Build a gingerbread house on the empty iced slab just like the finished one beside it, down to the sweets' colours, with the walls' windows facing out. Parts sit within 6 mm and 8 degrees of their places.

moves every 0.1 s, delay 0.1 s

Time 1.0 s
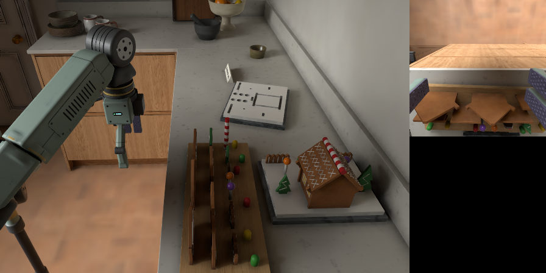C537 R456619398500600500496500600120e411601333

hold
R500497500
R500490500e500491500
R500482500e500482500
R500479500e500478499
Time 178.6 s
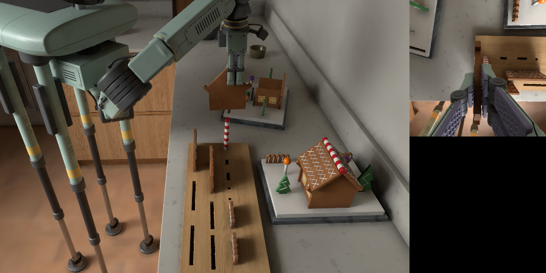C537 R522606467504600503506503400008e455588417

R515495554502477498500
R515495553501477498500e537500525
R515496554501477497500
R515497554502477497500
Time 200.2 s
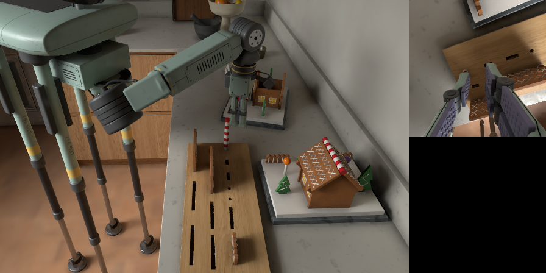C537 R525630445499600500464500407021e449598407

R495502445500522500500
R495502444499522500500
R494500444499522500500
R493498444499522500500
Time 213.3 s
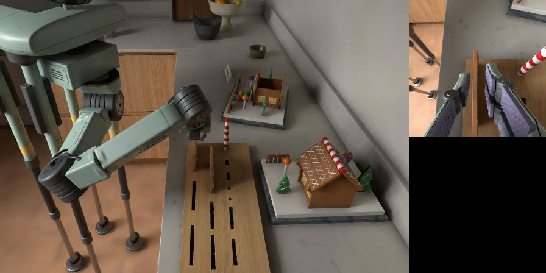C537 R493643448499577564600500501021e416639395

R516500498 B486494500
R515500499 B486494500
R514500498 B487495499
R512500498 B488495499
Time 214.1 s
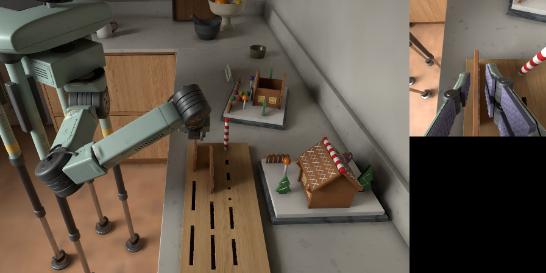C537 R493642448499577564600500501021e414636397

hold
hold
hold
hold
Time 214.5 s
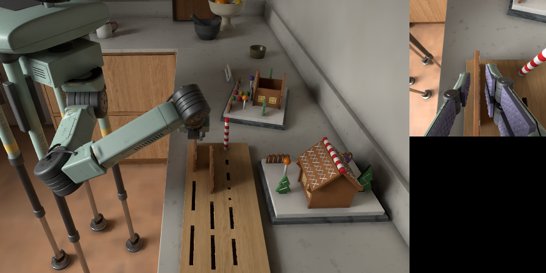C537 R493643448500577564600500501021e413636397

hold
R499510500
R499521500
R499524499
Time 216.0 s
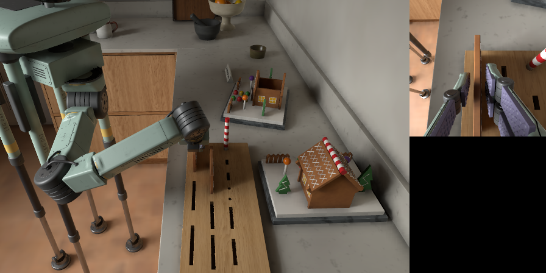C537 R493653448500577564600500501021e411643397

hold
hold
hold
R500500500500500500487
hold
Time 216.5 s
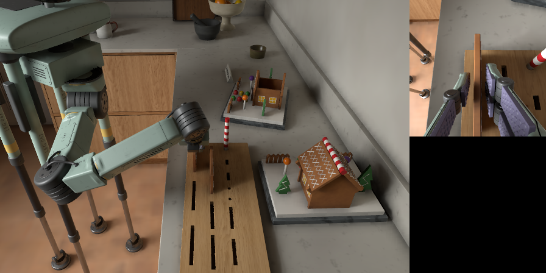C537 R493654448500577564600500501021e411644397

hold
hold
hold
hold
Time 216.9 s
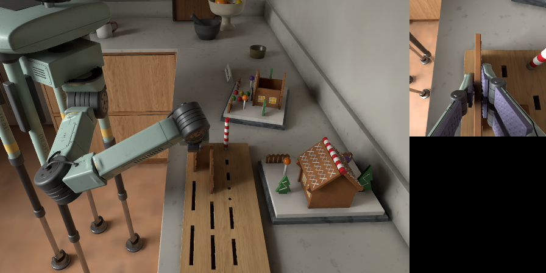C537 R493654448500577564600500501008e411644397

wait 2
R501490500
R502479503500501500500
R507475517497508497500
R513479533493516495500
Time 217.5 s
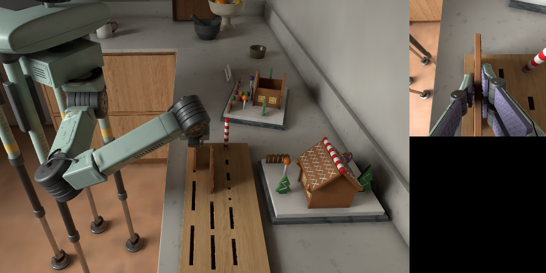C537 R493648449501577564600500499008e412641397

R517482544491521493500
R519484548491523493500e498460504
R521486550490524492500
R522488549490525491500
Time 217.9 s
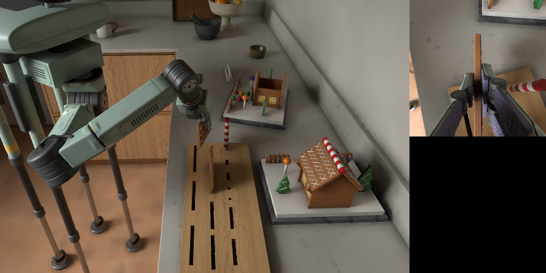C537 R500641467525583549595489470008e411628398

R522489549491525491500
R523489549491525491500e531446524
R526488548491524492500e551460528
R531487547490524492500e566467536
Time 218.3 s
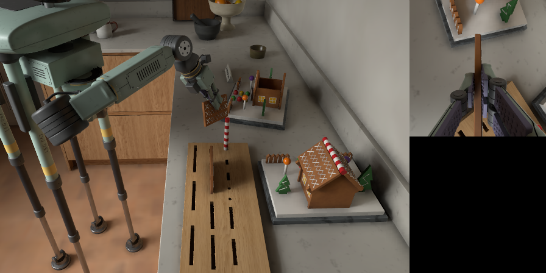C537 R510636487548585523577472443008e418605405

R534488542490524492500e570471546
R536487537490525491500e570479553
R540487533490525490500e569488559
R544487531490525491500e568498565
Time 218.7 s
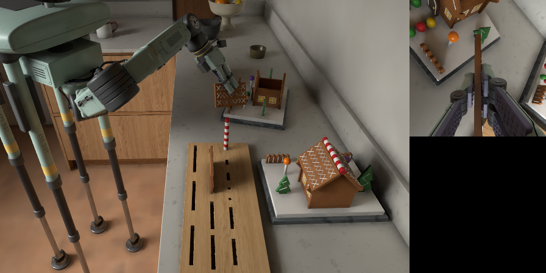C537 R524631504560580492550455426008e446593424

R546489529490524491500e563507569
R548489530489525491500e559514576
R549492530489525491500e547511582
R547494530489524491500
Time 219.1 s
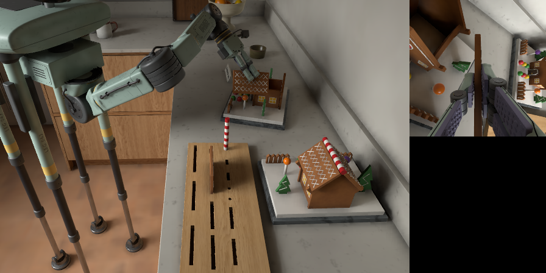C537 R543627516560569460517441421008e472595453

R543500529490523491500
R537506527491520492500
R523513518494513494500e509515554
R511515511496507496500e504511529
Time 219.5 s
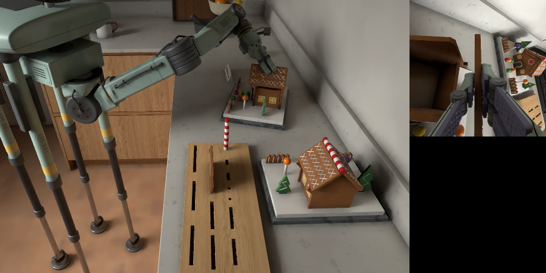C537 R559628528550557435487431429008e483599487

R503510504
hold
hold
hold
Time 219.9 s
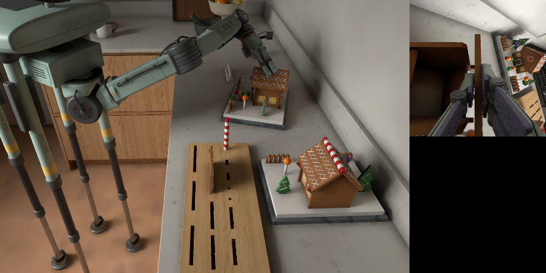C537 R561631530548554432482429431008e484602495

R500500500
R501502501
R501504503
R501505504
R500504504
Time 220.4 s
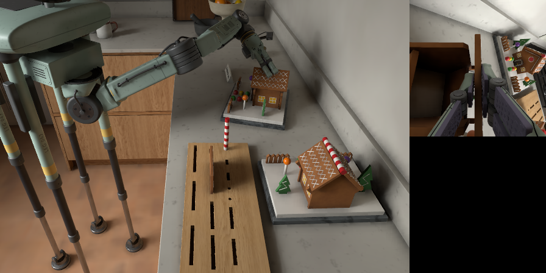C537 R561632530549554432482430431008e484603495

R500504503
R500503502
R500503501
R500503500
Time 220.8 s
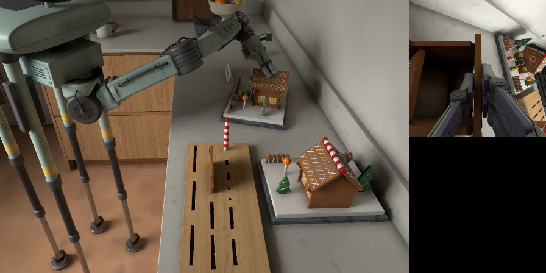C537 R561634532549554432482429431008e484604496

hold
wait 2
R500500500500500500500
hold
hold
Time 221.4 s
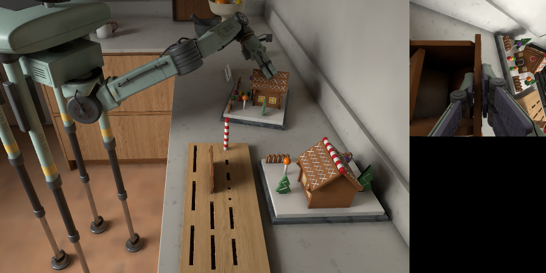C537 R561634532549554431482429432008e484604496

hold
R500500500500500500513
hold
hold
hold
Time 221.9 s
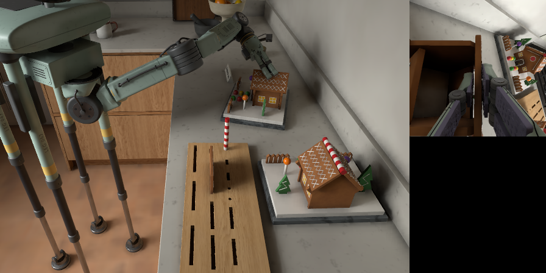C537 R561634532549554431482429432013e484604496

hold
hold
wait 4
R500497500
R500496500
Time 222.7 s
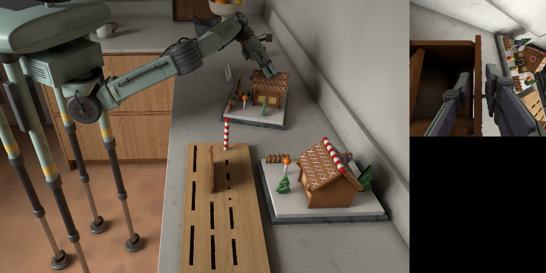C537 R561634531549554431482429432021e484604496

hold
R500499500
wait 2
R502494508
R503485515500499501500
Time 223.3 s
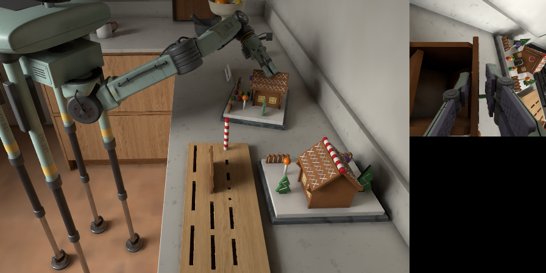C537 R561633531549554431482429432021e484603496

R500471515500498502500
R496462506501496504500
R488467484501490508500
R481481463501486512500
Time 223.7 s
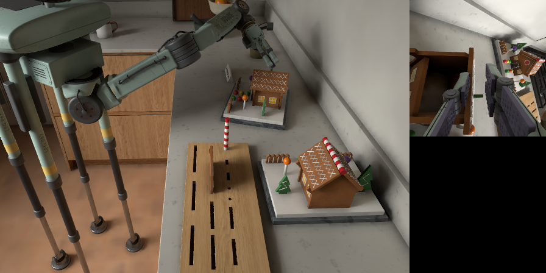C537 R561622536549556433486429431021e481600503

R476493450501485514500
R473498448501485515500
R473502450501485515500
R473503449501484516500e478496433
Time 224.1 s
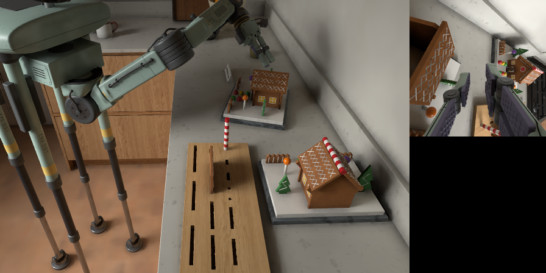C537 R552617519551565444514430430021e476590475

R474505450501485516500e477503438
R474506450501485516500e474506441
R473506449501484516500e471508444
R472505448502484516500e470512447
